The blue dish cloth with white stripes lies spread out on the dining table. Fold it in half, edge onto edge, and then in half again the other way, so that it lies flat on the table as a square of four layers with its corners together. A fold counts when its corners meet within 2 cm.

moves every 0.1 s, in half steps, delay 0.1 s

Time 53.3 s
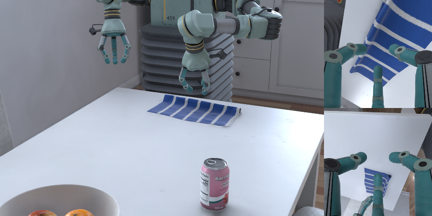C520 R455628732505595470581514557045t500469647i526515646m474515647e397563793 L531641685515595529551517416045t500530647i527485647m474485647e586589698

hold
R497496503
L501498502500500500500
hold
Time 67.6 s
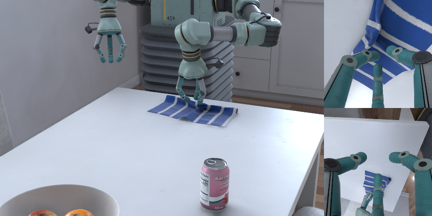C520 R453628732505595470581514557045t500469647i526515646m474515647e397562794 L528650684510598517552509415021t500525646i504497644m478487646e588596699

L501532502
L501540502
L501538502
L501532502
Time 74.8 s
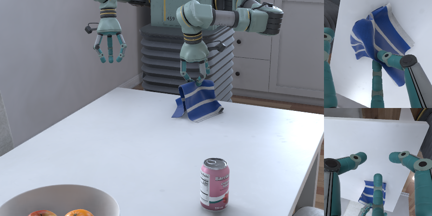C520 R453628733505595470581514557045t500469647i526515646m474515647e397562794 L530631683511598517552509415052t500507646i573458646m491493646e589582698

L533436481494500485500e495424504
L529458483494500485500
R501498502 L522472486493500490500
L513486494497500493500
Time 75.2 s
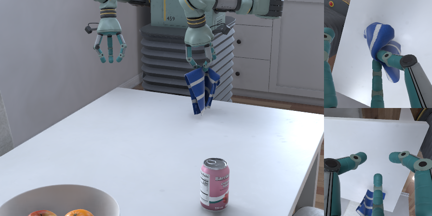C520 R453628733505595470581514557045t500469647i526515646m474515647e397563794 L535621679517598513552502415052t500507646i573458646m491493646e590572699

hold
L503498501499500498500
hold
hold
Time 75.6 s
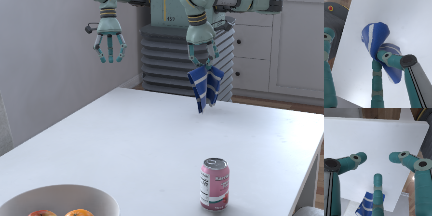C520 R453628732505595470581514556045t500469647i526515646m474515647e397563794 L537620678521597512552500415052t500507646i573458646m491493646e589570699

hold
hold
hold
hold
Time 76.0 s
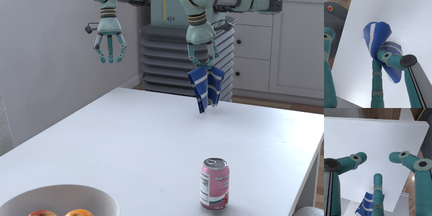C520 R453628732505595470581514557045t500469647i526515646m474515647e397563794 L537620678520597512552499415052t500507646i573458646m491493646e589569699

hold
hold
hold
hold
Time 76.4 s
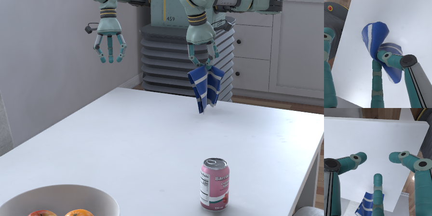C520 R453628732505595470581514557045t500469647i526515646m474515647e397563794 L537620678520597512552499415052t500507646i573458646m491493646e589570699

hold
hold
hold
hold
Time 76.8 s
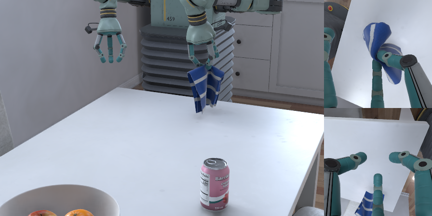C520 R453628732505595470581514557045t500469647i526515646m474515647e397563794 L537620678520597512552499415052t500507646i573458646m491493646e589570699

hold
hold
hold
hold
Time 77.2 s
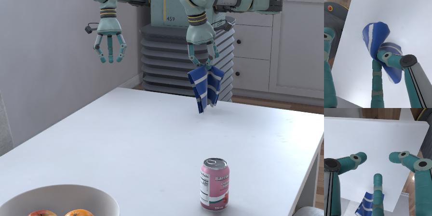C520 R453628732505595470581514557045t500469647i526515646m474515647e397563794 L537620678520597512552499415052t500507646i573458646m491493646e589570699

hold
hold
hold
hold
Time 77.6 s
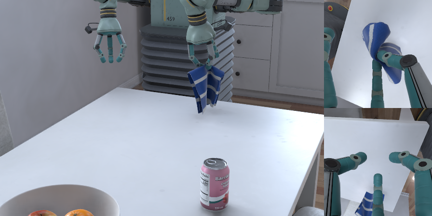C520 R453628732505595470581514557045t500469647i526515646m474515647e397563794 L537620678520597512552499415052t500507646i573458646m491493646e589570699

hold
hold
hold
hold
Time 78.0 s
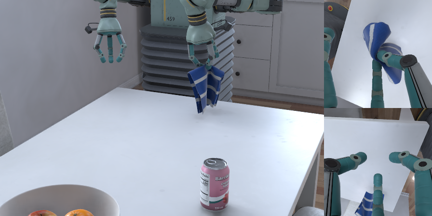C520 R453628732505595470581514557045t500469647i526515646m474515647e397563794 L537620678520597512552499415052t500507646i573458646m491493646e589570699

hold
hold
L500498504500494500500
L498498505499488498500
L493498505498478496500
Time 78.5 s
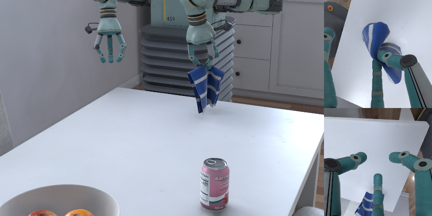C520 R453628732505595470581514557045t500469647i526515646m474515647e397563794 L537620678520597512554499416052t500507646i573458646m491493646e589570699

L490500507498470495500e481496497
L484504509498464495500
L478508514497464493500
L462524523497470488500
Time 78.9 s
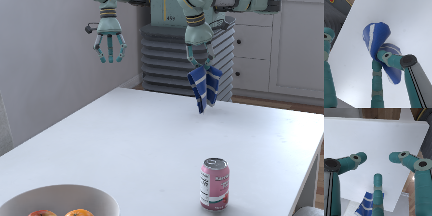C520 R453628732505595470581514556045t500469647i526515646m474515647e397562794 L535620679521597515569496427052t500507646i573458646m492493646e586570699

L449538529495476485500e433516492
L440552533496488482500e423518494
L438556534496498482500e413522497
L441560535496508482500
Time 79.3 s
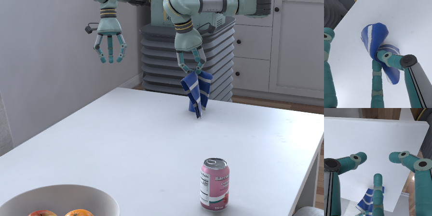C520 R453628732505595470581514556045t500469647i526515646m474515647e397562794 L526628684528595516577487437052t500507646i573458646m492493646e574573698

L443562534496512482500
L445564533495516483500
L445564533495518483500
L445566535495520483500
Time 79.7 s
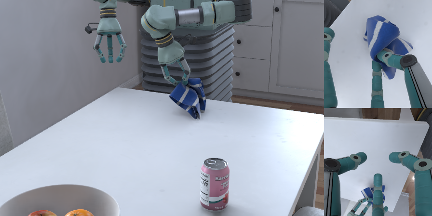C520 R453628733505595470581514557045t500469647i526515646m474515647e397563794 L515640690540591511570477432052t500507646i573458646m492493646e558579699

L445562535495522485500e408528523
L445560535495524489500e411528526
L445554533495526493500
L451546533496524495500
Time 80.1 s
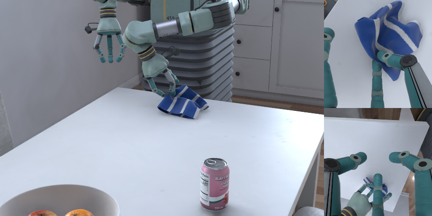C520 R453628733505595470581514556045t500469647i526515646m474515647e397562794 L506650695549587503558469425052t500507646i573458646m492493646e546583702

L459536527499518498500
L471522519500512500500
L483514512500508500500
hold
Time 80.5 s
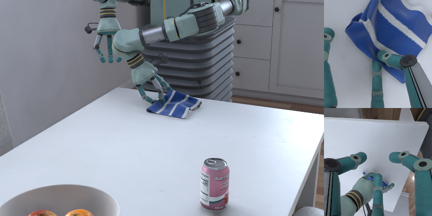C520 R453628733505595470581514556045t500469647i526515646m474515647e397563794 L498658700551586495547467418052t500507646i573458646m492493646e535588707

L499500503
L501498502
hold
hold
L501494502504498498500t500511501i474515505m490497500
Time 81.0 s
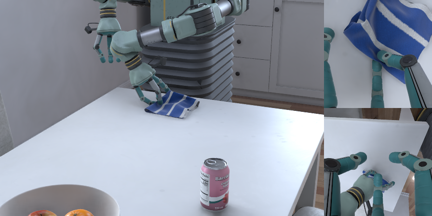C520 R453628733505595470581514557045t500469647i526515646m474515647e397563794 L497659701551586494546467418052t500507646i573458646m492493646e534588707

L500492500507496497500t500532500i460523501m470485499
L498490501511492495500t500535499m466483498
L496490502513492494500t500522500m481489500
L493492503512492493500t500505500m486492502
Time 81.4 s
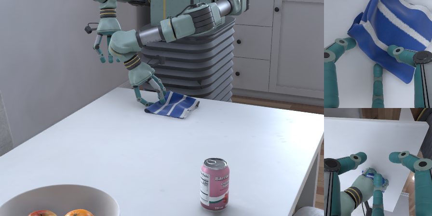C520 R453628733505595470581514557045t500469647i526515646m474515647e397563794 L496658701553585499548469418055t500534646i539478648m475486644e533587708

L492490506512492493500t500498501m490493503
L490482507m490493503
L492470508i499500500m491493503
L491448509501500502500t500499500
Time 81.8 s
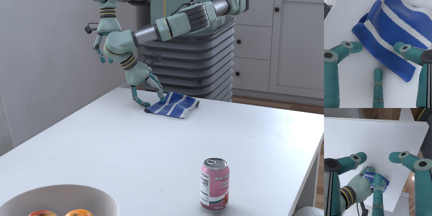C520 R453628733505595470581513556045t500469647i526515646m474515647e397563794 L494655702556582508551473418063t500538646i533481647m464479646e528586711

L486424513499502507500m502501500
L483404516493504518500m506504499
L483398516489506529500m506504499
L487406515489506533500m504503500
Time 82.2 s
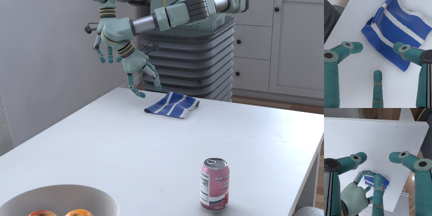C520 R453628733505595470581513556045t500469647i526515646m474515647e397563794 L491644703552585506551474418063t500538646i533481647m463478647e529578710

L490422513490506531500
L495444509491504524500
L496464506494504516500
L499480503
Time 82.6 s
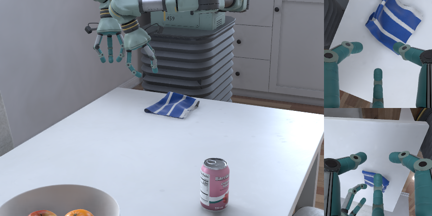C520 R453628733505595470581514557045t500469647i526515646m474515647e397563794 L488629705534594497552478418060t500538646i533481647m467481647e539569706

hold
hold
hold
hold
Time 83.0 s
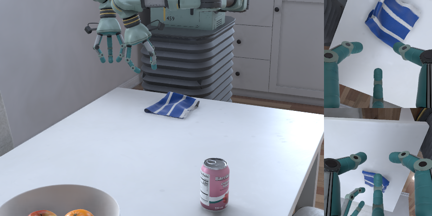C520 R453628733505595470581513556045t500469647i526515646m474515647e397563794 L488627705532595496552479417060t500538646i533481647m467481647e540568706

hold
hold
L503500503
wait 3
L514502498505500502500t500496500i496502500m504502500
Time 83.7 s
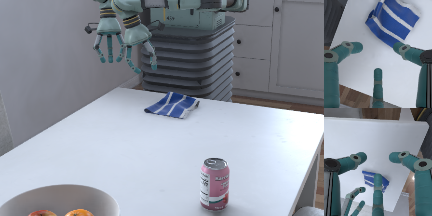C520 R453628733505595470581514557045t500469647i526515646m474515647e397563794 L488628706532595496552479417060t500538646i533481647m467481647e540568706

L530506493511500504500t500495500i495503500m505503500e532524484
L554516485521500508500t500495500
L574524480531498510500i496502499m504502499
L590534476538498512500t500493498i491505497m509505497
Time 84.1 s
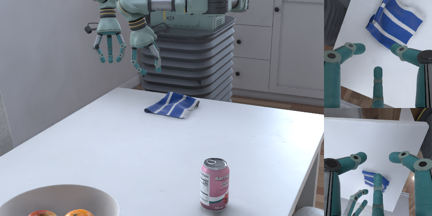C520 R453628733505595470581514557045t500469647i526515646m474515647e397563794 L496630703528596507553491416049t500532646i528484647m472484647e550574701

L594540476539500514500t500499500i499500500m501500500
L587552479536500512500i502499501
L574562485531500510500
L551572491520498506500
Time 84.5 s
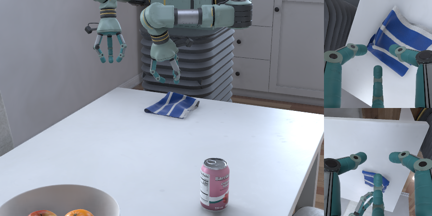C520 R453628733505595470581514557045t500469647i526515646m474515647e397563794 L511640700521593529553514416046t500531646i527484647m474484646e568584698

L528572499511500504500
L511558504
L504538505
L506518508
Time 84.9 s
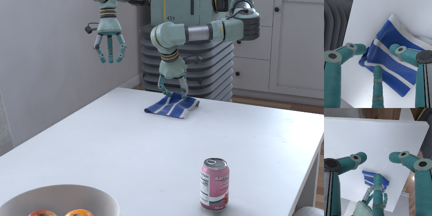C520 R453628732505595470581514557045t500469647i526515646m474515647e397563794 L515651700520592534553520417047t500531646i527484647m473484647e571592698

L508508514
L512504521
L513502525
L517502528
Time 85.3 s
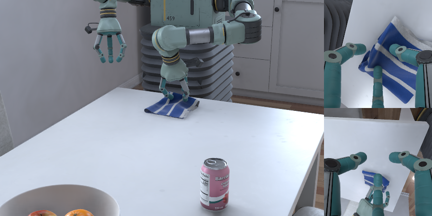C520 R453628733505595470581514557045t500469647i526515646m474515647e397563794 L516653702520592534553519417047t500531646i527484647m473484647e573593698

L517500528
L517502528
L514502527
L512502521
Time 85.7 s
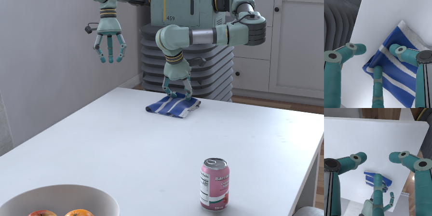C520 R453628733505595470581514557045t500469647i526515646m474515647e397563794 L519654707520592534553519417047t500531646i527484647m473484647e577595698

L509500516
hold
L502496505
hold
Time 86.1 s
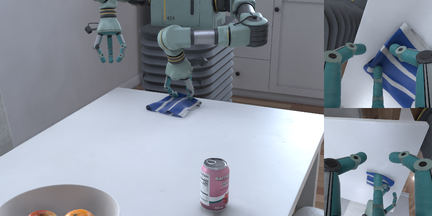C520 R453628733505595470581514557045t500469647i526515646m474515647e397563794 L520654709520592534553519417047t500531646i527484647m473484647e578596698

hold
L501498502
hold
hold
hold
L499498503
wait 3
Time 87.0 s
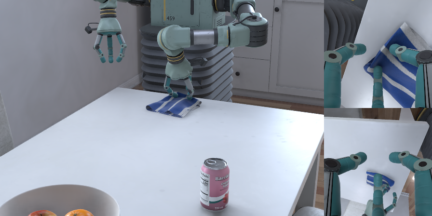C520 R453628733505595470581514557045t500469647i526515646m474515647e397563794 L520654709520592534553519417047t500531646i527484647m473484647e578596698

L503488501
L503476501
L500454500
L496434500
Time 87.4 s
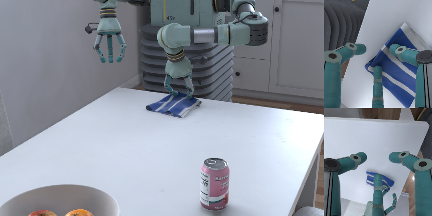C520 R453628732505595470581514557045t500469647i526515646m474515647e397563794 L520650709520592534553519417047t500531646i527484647m473484647e578594698

L489416500
L483406501
L478410501
L477420503
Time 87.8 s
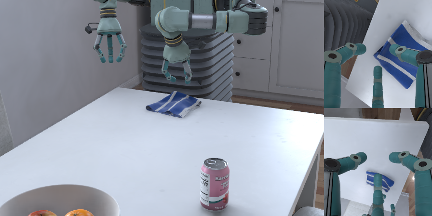C520 R453628733505595470581514557045t500469647i526515646m474515647e397563794 L517635709519592534553519417047t500531646i527484647m473484647e576583697

L482440504
L490460502
L496480502
hold
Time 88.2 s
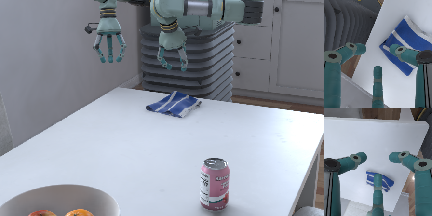C520 R453628733505595470581514556045t500469647i526515646m474515647e397563794 L514627709520592534553519417047t500531646i527484647m473484647e573578697

L501496502
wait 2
L503508503
L509522505e504528498
L517546508e513544499
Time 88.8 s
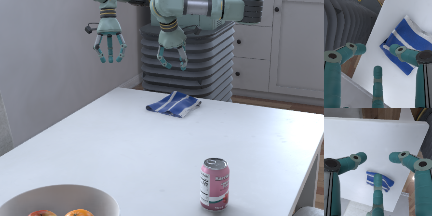C520 R453628733505595470581514557045t500469647i526515646m474515647e397562794 L514627709520592534553519417047t500531646i527484647m473484647e573579697

L519566509
L519582509
L514584507
L509572505
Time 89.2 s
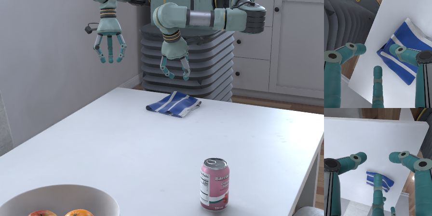C520 R453628733505595470581514557045t500469647i526515646m474515647e397563794 L517640710520592534553519417047t500531646i527484647m473484647e576589697

L504556505
L503544503
L503538503
L502534505
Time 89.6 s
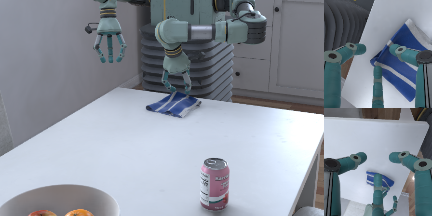C520 R453628733505595470581514556045t500469647i526515646m474515647e397562794 L518651711520592534553519417047t500531646i527484647m473484647e577595698

L502530505
L503524507
L505520507
L504516505
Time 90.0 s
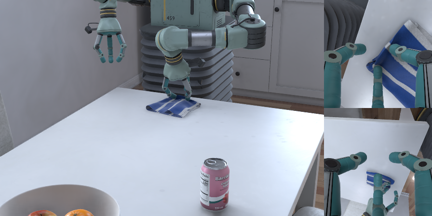C520 R453628733505595470581514557045t500469647i526515646m474515647e397562794 L518656711520592534553519417047t500531646i527484647m473484647e577599699

L503512503
L502506504
L502502504t500501500m499500500
hold
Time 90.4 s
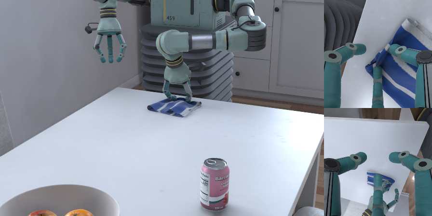C520 R453628733505595470581514557045t500469647i526515646m474515647e397562794 L519658712520592534553519417046t500531646i527484647m474484646e577600699

hold
L501492502
L501482502t500501501m498500501
L501470502
L501458502
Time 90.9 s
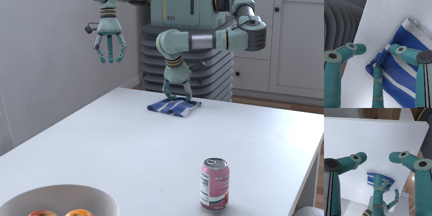C520 R453628732505595470581514557045t500469647i526515646m474515647e397563794 L519657712520592534553519417048t500532647i527484647m472484647e577598699

L501446502t500499500
L495436502m501500500
L481426502
L465418500
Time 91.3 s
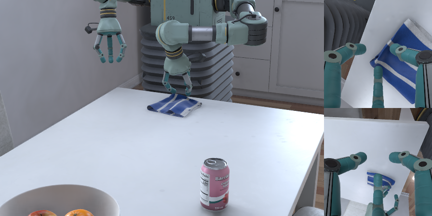C520 R453628733505595470581514557045t500469647i526515646m474515647e397562794 L518649712519592534553519417048t500532647i527484647m472484647e577594698

L444424496
L427434493
L417446491
L415452490
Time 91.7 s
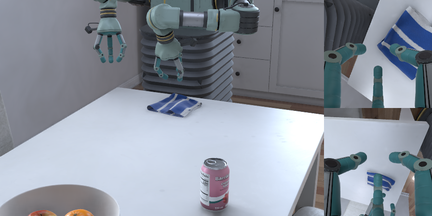C520 R453628733505595470581514556045t500469647i526515646m474515647e397562794 L507634711520592534553519417047t500532647i527484647m473484647e564582698

L421458489
L431464491
L449474494
L466482497
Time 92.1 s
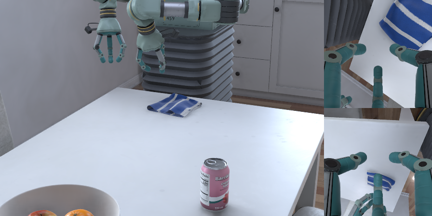C520 R453628733505595470581514557045t500469647i526515646m474515647e397562794 L493627709520592534553519417047t500532647i527484647m473484647e550576701

hold
hold
hold
L503498501
